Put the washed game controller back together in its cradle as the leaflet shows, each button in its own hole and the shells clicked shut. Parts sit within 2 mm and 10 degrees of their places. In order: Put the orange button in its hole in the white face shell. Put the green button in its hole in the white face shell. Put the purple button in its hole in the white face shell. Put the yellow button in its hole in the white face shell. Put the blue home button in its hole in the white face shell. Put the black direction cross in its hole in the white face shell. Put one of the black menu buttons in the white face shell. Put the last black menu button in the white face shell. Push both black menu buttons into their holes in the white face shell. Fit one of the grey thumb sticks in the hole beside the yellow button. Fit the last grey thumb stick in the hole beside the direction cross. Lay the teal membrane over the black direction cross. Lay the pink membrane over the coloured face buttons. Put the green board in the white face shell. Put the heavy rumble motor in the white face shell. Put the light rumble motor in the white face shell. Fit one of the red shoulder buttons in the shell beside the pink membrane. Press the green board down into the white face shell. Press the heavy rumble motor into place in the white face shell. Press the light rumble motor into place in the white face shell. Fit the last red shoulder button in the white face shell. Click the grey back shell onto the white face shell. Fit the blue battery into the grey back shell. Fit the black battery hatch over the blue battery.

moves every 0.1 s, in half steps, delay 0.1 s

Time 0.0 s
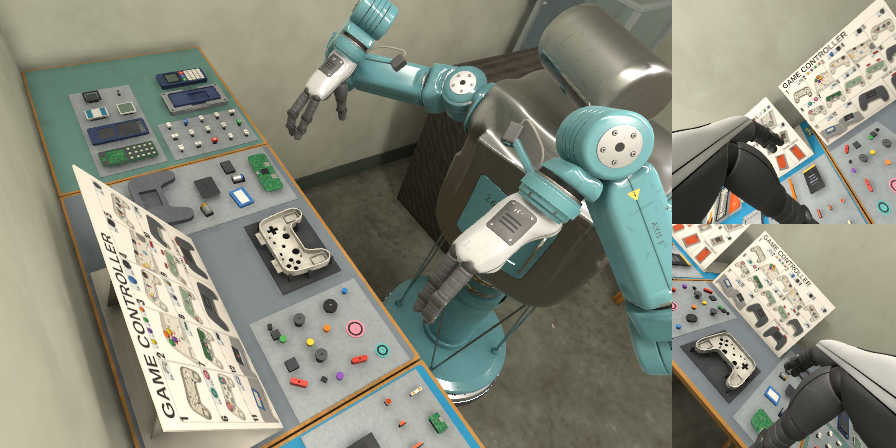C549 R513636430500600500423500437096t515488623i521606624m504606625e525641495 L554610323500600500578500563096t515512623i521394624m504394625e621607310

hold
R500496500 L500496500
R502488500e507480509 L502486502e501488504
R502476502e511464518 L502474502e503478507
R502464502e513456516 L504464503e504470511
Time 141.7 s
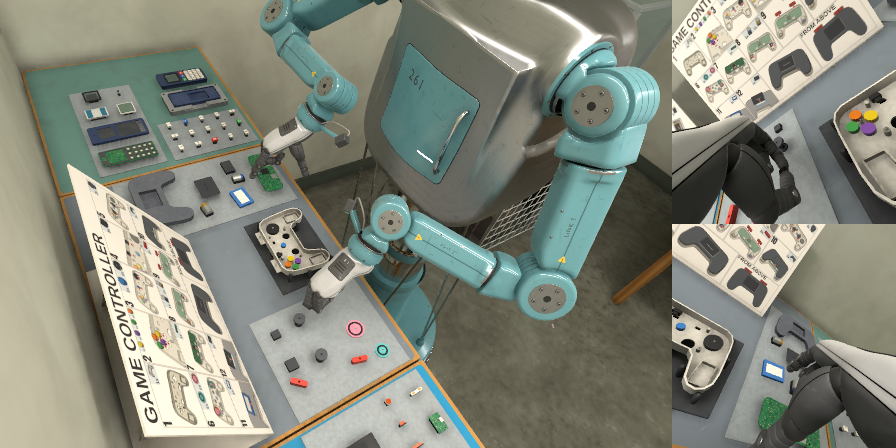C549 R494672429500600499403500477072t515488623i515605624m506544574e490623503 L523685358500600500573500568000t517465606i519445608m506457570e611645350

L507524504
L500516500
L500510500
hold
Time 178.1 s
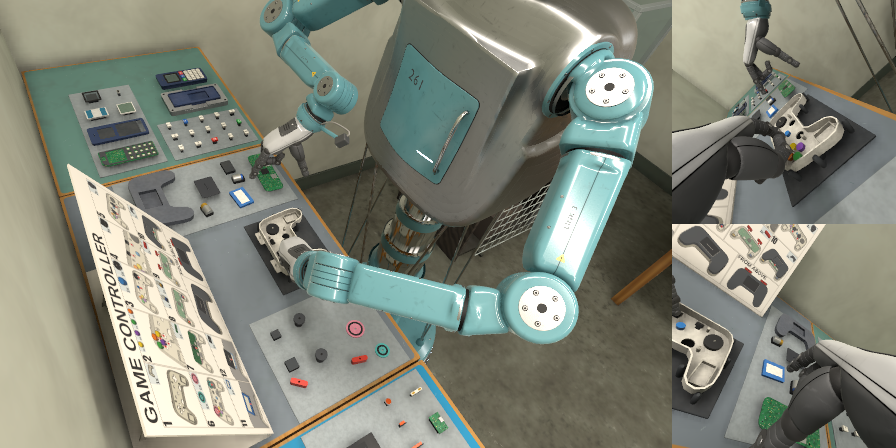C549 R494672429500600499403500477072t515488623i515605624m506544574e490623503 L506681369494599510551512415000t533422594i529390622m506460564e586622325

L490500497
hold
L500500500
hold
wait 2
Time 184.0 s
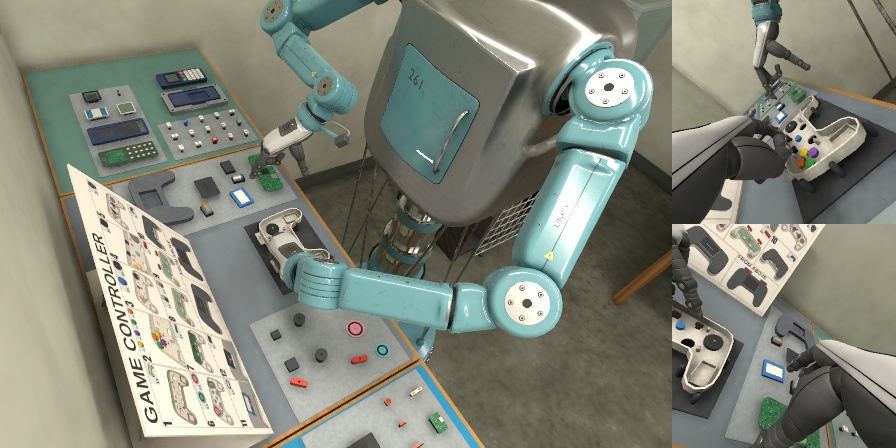C549 R494672429500600499403500477072t515488623i515605624m506544574e490623503 L500682373489597519550522416000t533422594i529390622m506460564e583625329

L491506511
L497506505
L500506500
hold
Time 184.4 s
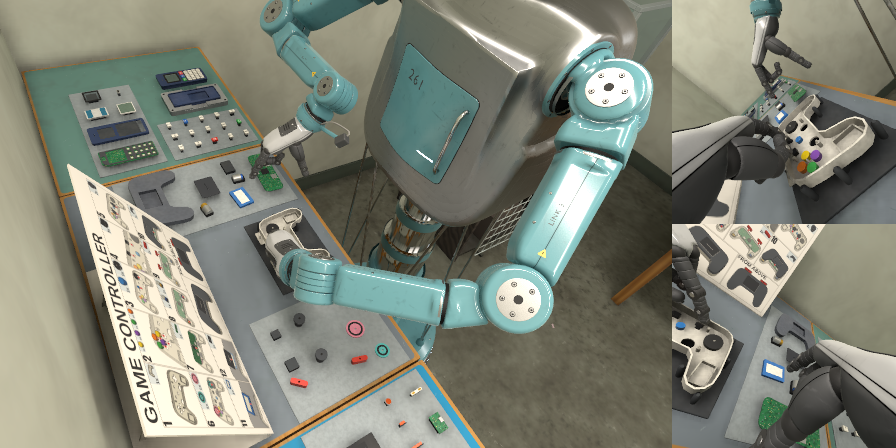C549 R494672429500600499403500477072t515488623i515605624m506544574e490623503 L499684375489597519550522416000t533422594i529390622m506460564e581625331

L500504500
hold
L502502501
L504500500
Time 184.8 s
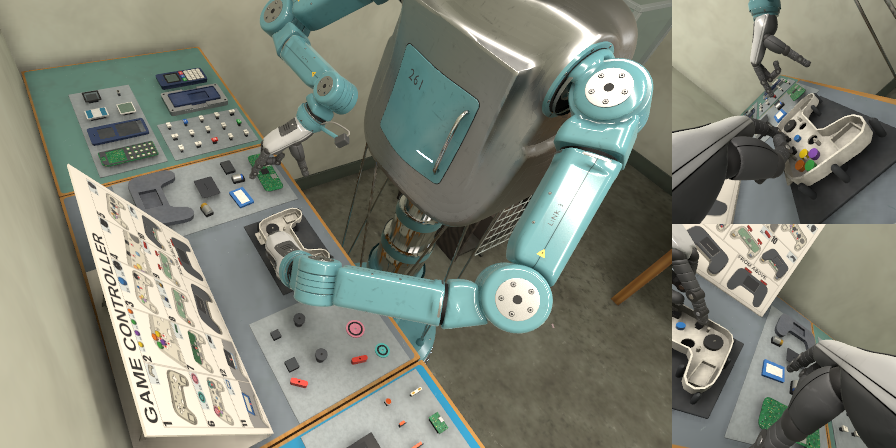C549 R494672429500600499403500477072t515488623i515605624m506544574e490623503 L499684375488597519550522416000t533422594i529390622m506460564e581626331

L506500501
L504500500
L503500499
L503500499
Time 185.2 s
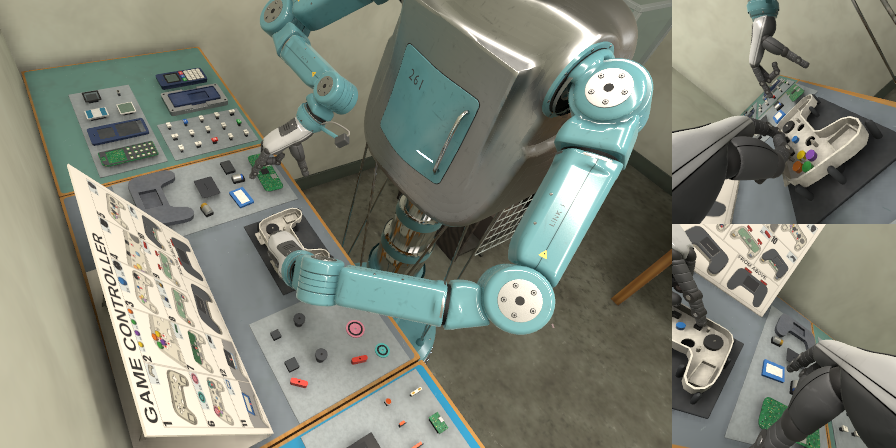C549 R494672429500600499403500477072t515488623i515605624m506544574e490623503 L500684375488597519550522416000t533422594i529390622m506460564e582626331

L505500499
hold
L503500499
L504500500
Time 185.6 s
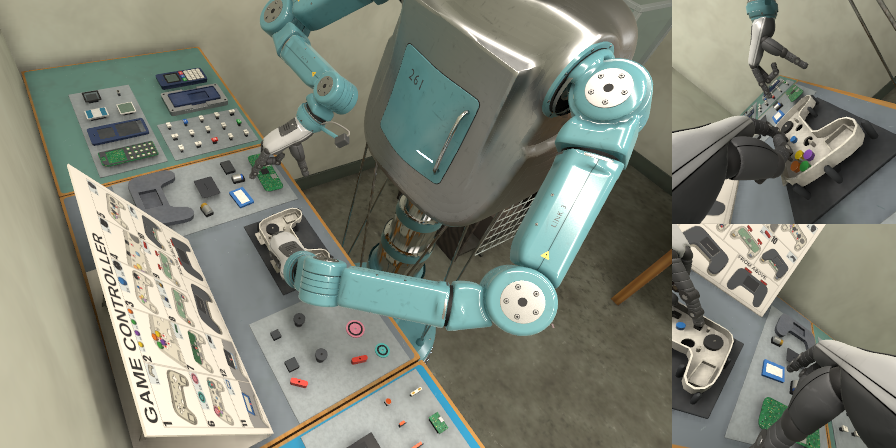C549 R494672429500600499403500477072t515488623i515605624m506544574e490623503 L501684375488597519550522416000t533422594i529390622m506460564e583626330

L505500499
hold
L503498499
L502498501
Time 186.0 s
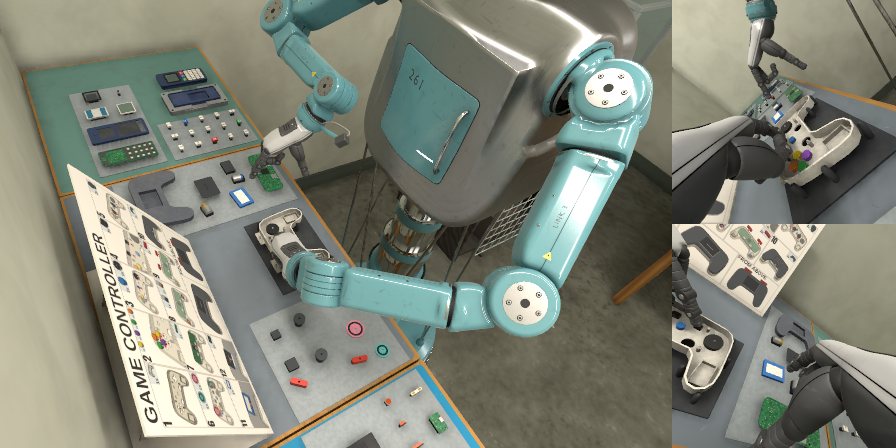C549 R494672429500600499403500477072t515488623i515605624m506544574e490623503 L501684375488597519550522416000t533422594i529390622m506460564e584626330

L501498503
hold
L499496502
L497492501
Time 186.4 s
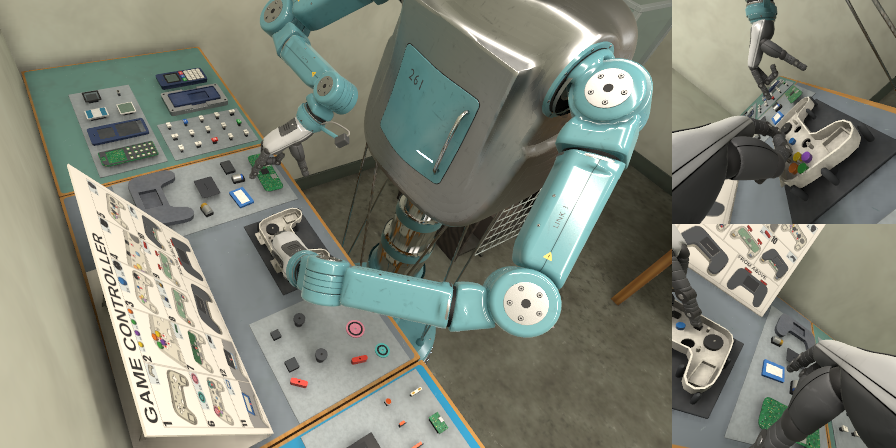C549 R494672429500600499403500477072t515488623i515605624m506544574e490623503 L502684375489597519550522416000t533422594i529390622m506460564e584626330

L499482495
L499476486
L500482481
L498492485
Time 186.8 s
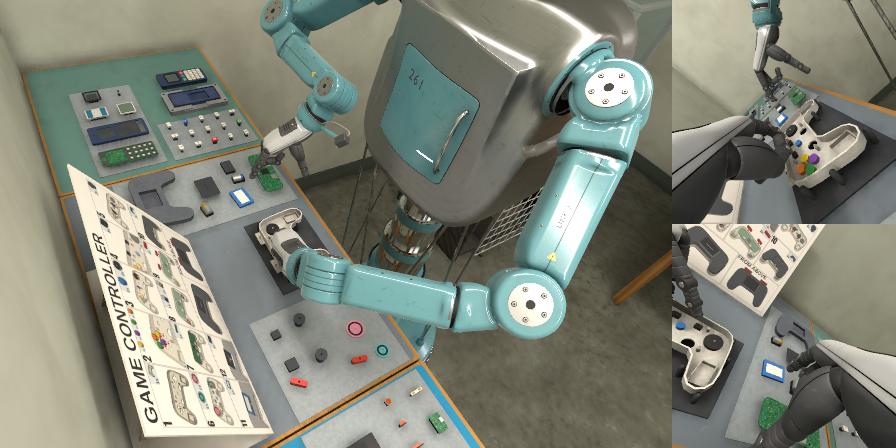C549 R494672429500600499403500477072t515488623i515605624m506544574e490623503 L501680373488597519550522416000t533422594i529390622m506460564e584624328

L499498490
hold
hold
hold
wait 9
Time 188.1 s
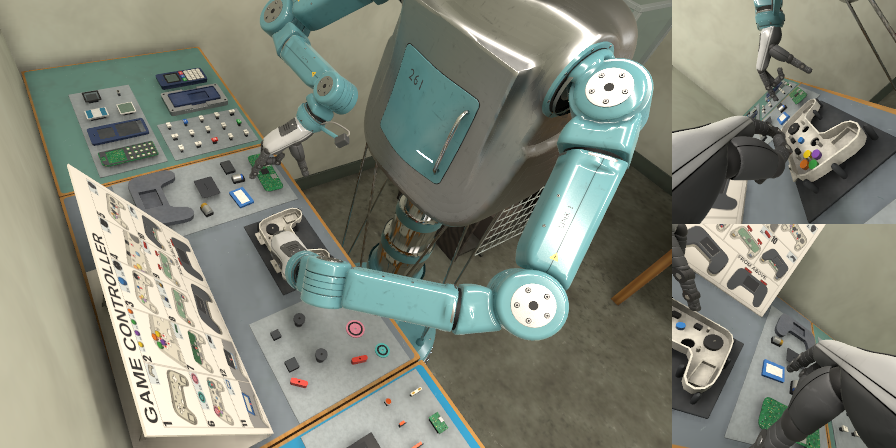C549 R494672429500600499403500477072t515488623i515605624m506544574e490623503 L501679372488597519550522416000t533422594i529390622m506460564e584624328

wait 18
L505484489494498494500
L511468478486496489500
L517464468478496486500
L520468463476496485500
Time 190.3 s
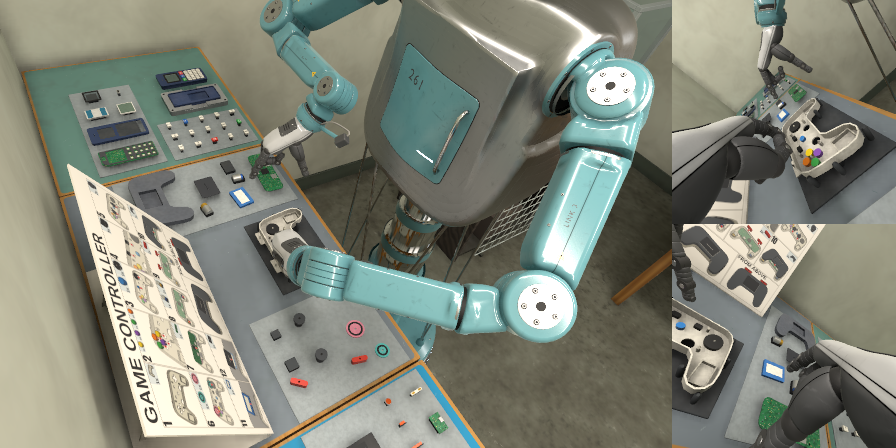C549 R494672429500600499403500477072t515488623i515605624m506544574e490623503 L503675368493599512553514416000t533422594i529390622m506460564e584621325

L517478468483496490500e500466477
L511486478490498494500
L505494489
hold
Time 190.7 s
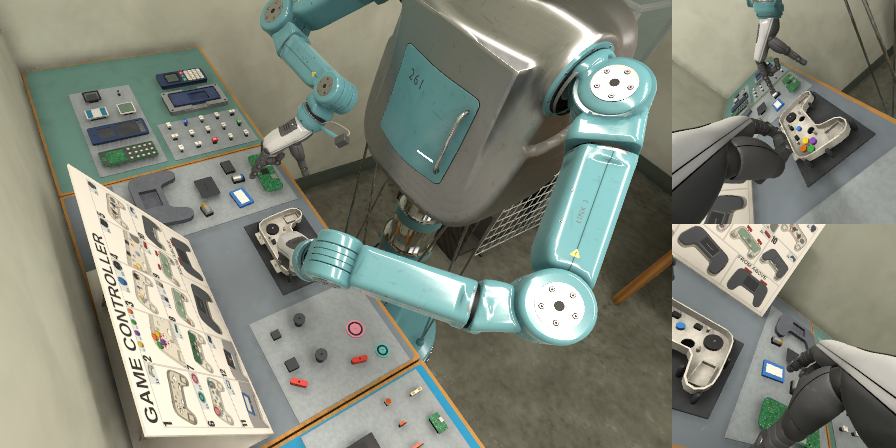C549 R494672429500600499403500477072t515488623i515605624m506544574e490623503 L506671362500600500555500416000t533422594i529390622m506460564e585614320

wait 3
Lt500500501
Lt499509511i497501500m500500501
Lt496532525i493502501m500499504
Lt490567530i490503502m501498507
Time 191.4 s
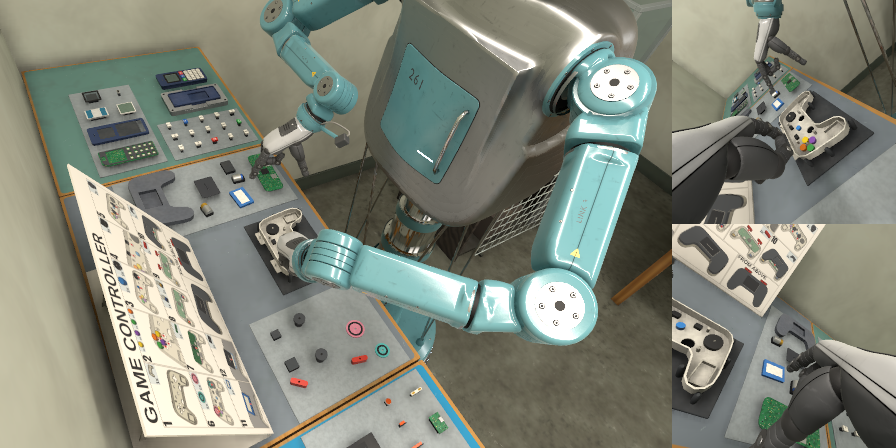C549 R494672429500600499403500477072t515488623i515605624m506544574e490623503 L506671362500600500555500416000t533427601i527391622m506460565e585614320

Lt486575518i490503502
Lt486557504m500498505
Lt491531496m500498504
hold
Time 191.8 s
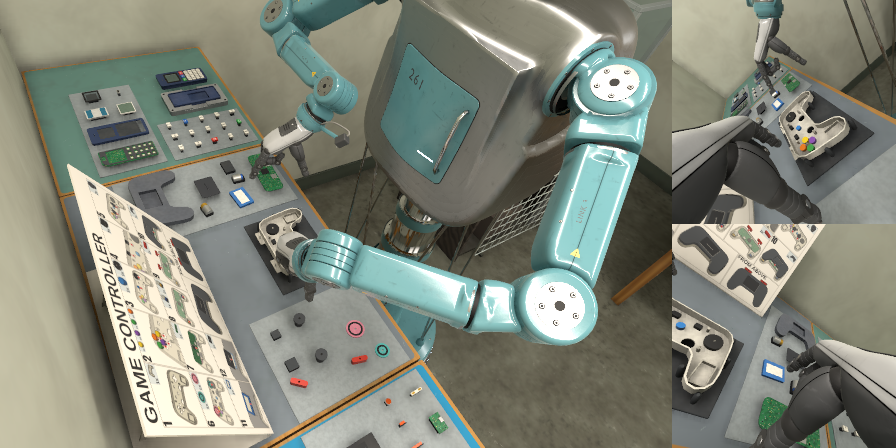C549 R494672429500600499403500477072t515488623i515605624m506544574e490623503 L506671362500600500555500416063t518504625i516394623m506458572e585614320

hold
hold
L502506485t499493501i499511502
L503512469500498500500t499487501i499516501
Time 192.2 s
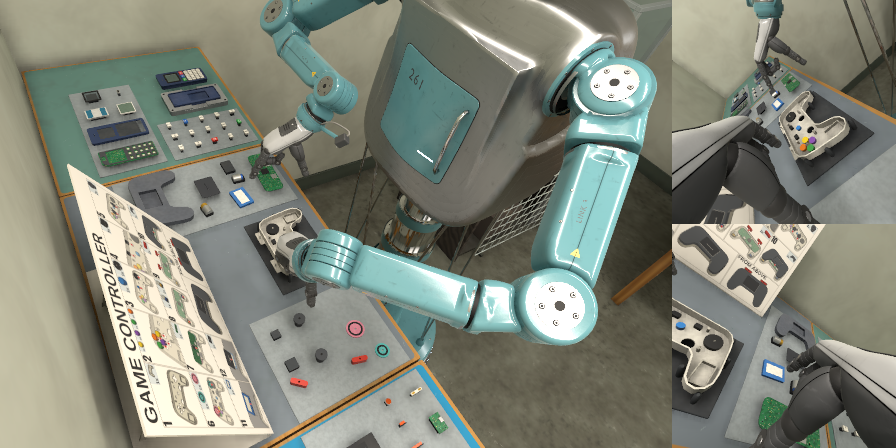C549 R494672429500600499403500477072t515488623i515605624m506544574e490623503 L506671362500600500555500416071t516511623i516394624m506457574e585614320

L504520451500494500500t500486500i500516497
L505524442500492500500t500489495i500512490
L504526444500492500500t500490489i501512483
L504526455500494500500t500489484i501510487
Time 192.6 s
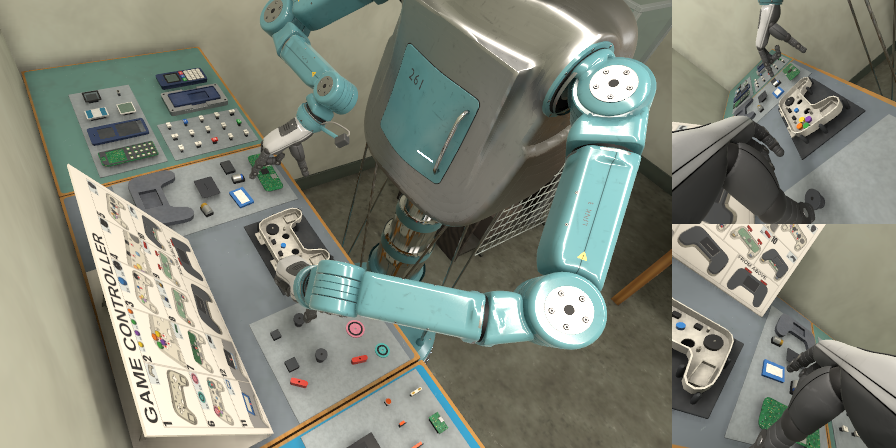C549 R494672429500600499403500477072t515488623i515605624m506544574e490623503 L507676351500600501558500419043t515494622i515416618m506457574e587614319

L503524472t501490487i502510493
L501518487t501488492i501510498
L500510496t501490497i500505500
Lt500495499i500505500
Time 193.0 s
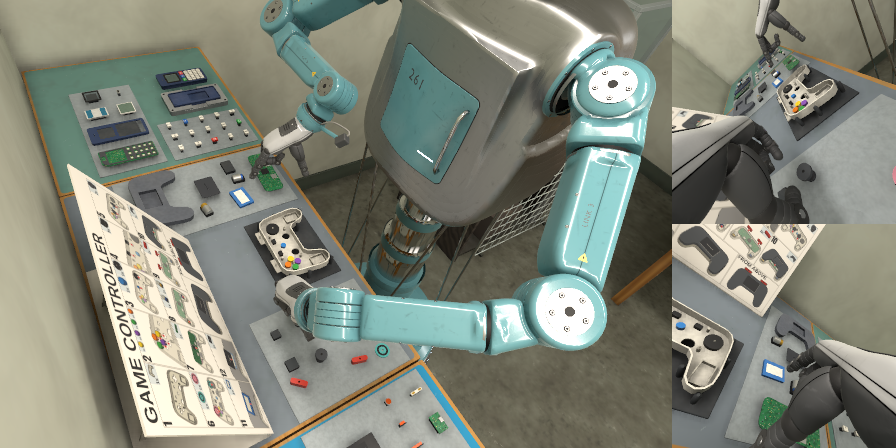C549 R494672429500600499403500477072t515488623i515605624m506544574e490623503 L508680346500600501560501420022t516480607i517430608m506457574e589615320

hold
hold
hold
Lt501497500
hold
